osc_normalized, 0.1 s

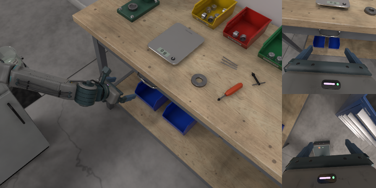R 725 -239 337, 0 0 -100, 0 -100 0, 110. L 410 557 137, 56 56 -62, 71 -70 0, 110. Camera 480 -46 993, 0 56 -83, 100 0 0

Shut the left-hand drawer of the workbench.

done
